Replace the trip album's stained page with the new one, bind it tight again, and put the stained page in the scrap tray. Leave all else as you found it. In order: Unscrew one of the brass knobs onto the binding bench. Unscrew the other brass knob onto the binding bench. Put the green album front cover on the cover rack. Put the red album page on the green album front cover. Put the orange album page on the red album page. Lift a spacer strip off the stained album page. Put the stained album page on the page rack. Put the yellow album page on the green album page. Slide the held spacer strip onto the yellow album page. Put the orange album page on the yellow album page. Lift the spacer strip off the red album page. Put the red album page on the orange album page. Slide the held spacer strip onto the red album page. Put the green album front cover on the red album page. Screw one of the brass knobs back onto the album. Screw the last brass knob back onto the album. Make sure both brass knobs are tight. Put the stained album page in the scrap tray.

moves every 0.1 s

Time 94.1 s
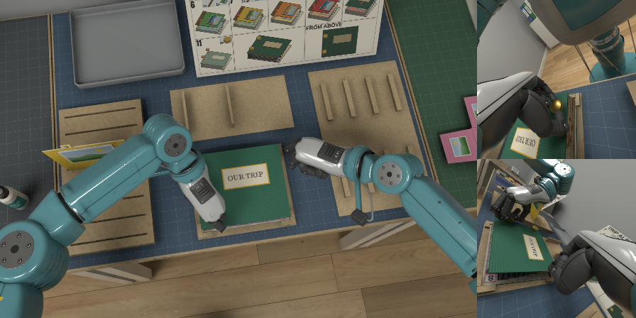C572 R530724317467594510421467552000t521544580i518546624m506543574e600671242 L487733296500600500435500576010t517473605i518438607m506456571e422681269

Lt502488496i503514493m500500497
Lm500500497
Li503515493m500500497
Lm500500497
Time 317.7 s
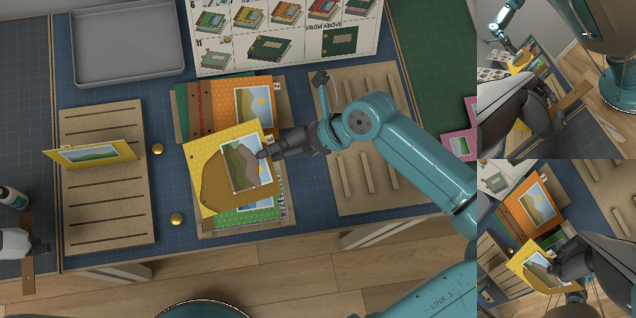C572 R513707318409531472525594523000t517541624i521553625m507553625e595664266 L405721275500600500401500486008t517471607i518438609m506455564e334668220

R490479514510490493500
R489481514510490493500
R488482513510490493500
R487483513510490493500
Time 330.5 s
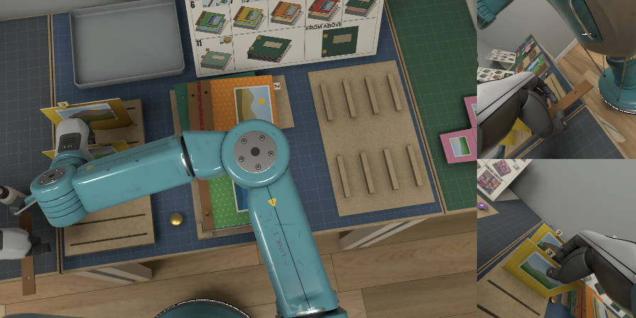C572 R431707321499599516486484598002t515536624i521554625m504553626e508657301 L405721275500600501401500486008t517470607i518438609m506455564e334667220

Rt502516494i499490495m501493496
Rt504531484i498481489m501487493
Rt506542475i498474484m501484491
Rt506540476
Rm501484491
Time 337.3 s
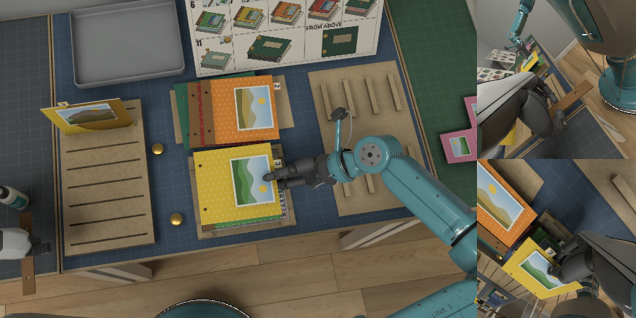C572 R518726311402512485512599503000t515540623i521552625m504552625e599679256 L405721275500600501401500486008t517470607i518438609m506455564e334667220

R500502500501500497500
R500502500501500497500
R500502500501500498500
R501502500501500498500
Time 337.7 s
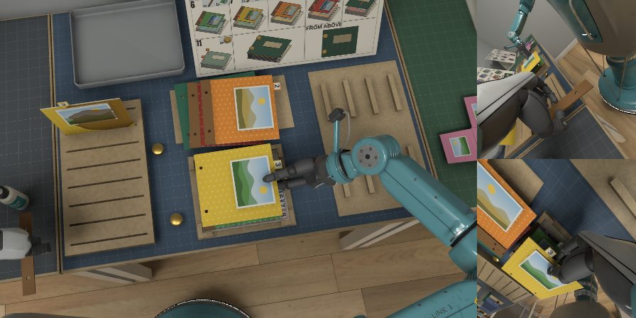C572 R518727311402516485515599504000t515540623i521552625m504552625e599678256 L405721275500600500401500486008t517470607i518438609m506455564e334667220

hold
hold
hold
R499501500501499499500
R499501501501499498500
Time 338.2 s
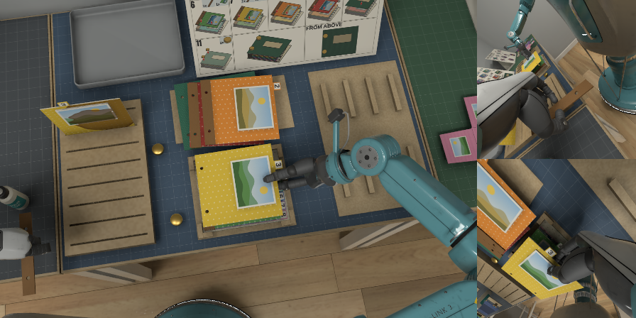C572 R518728311403518485517598505000t515540623i521552625m504552625e599678256 L405721275500600501401500486008t517470607i518438609m506455564e334667220

R499501501501499498500
R499500501501500497500
R499500500500500497500
R499501500500500497500
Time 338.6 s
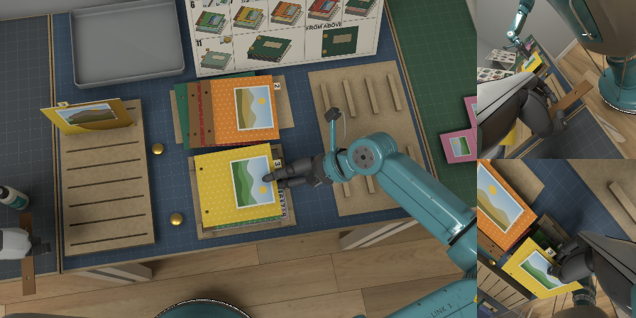C572 R518728311404522484521598506000t515540623i521552625m504552625e599679257 L405721275500600501401500486008t517470607i518438609m506455564e334667220

R499501500500500497500
R499501500500500497500
R500501500501500497500
R500501500
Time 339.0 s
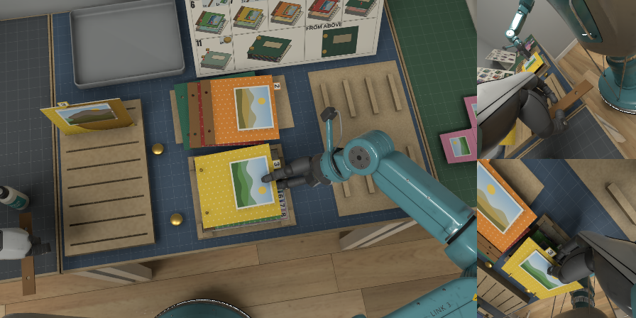C572 R517729311405526484525597507000t515540623i521552625m504552625e598679257 L405721275500600500401500486008t517470607i518438609m506455564e334667220

R500501500500500499500
hold
hold
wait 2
R500499500500500499500
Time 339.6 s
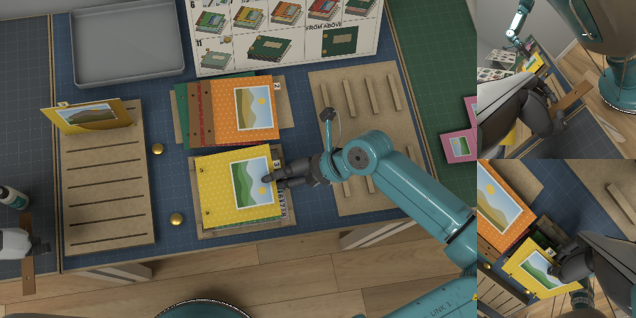C572 R517729311405527484526596507000t515540623i521552625m504552625e598679257 L405721275500600501401500486008t517470607i518438609m506455564e334667220

R500499500501500497500
R499499499501500497500
R499499499500500497500
R499499500500500497500
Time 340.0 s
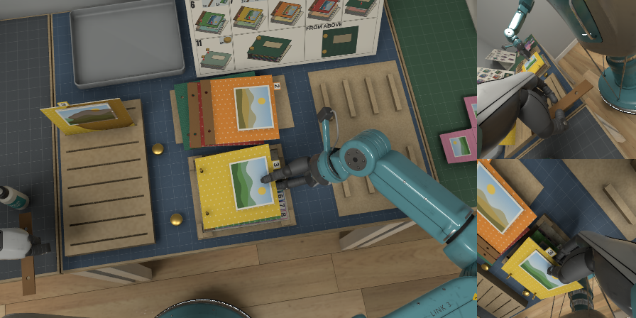C572 R517729311406531485530595507000t515540623i521552625m504552625e598679258 L405721275500600501401500486008t517470607i518438609m506455564e334667220

R499499500500500497500
hold
hold
hold
Rt502521491i499487494m500492496
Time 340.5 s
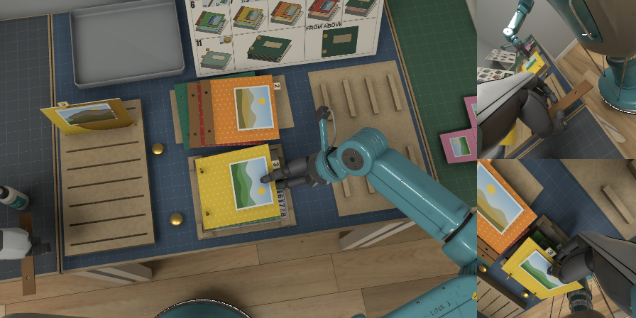C572 R517728311407533485533594507000t515540623i521552625m504552625e598679258 L405721275500600501401500486008t517470607i518438609m506455564e334667220

Rt501500500i500499500m500499500
Rt500499500i500501500m500501500
Rt500499500i499502500m501502500
Rt500499499i500502499m500502499
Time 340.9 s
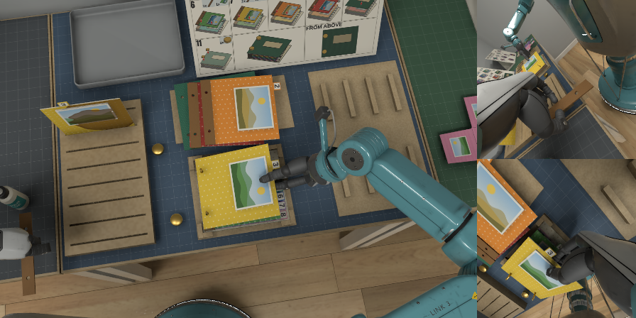C572 R517728311407533485533594507003t516537624i521555625m504555626e598679258 L405721275500600501401500486008t517470607i518438609m506455564e334667220

Rt500498499i500502499m500503499
Rt499495500i500506500m500507500
hold
Rt500497501
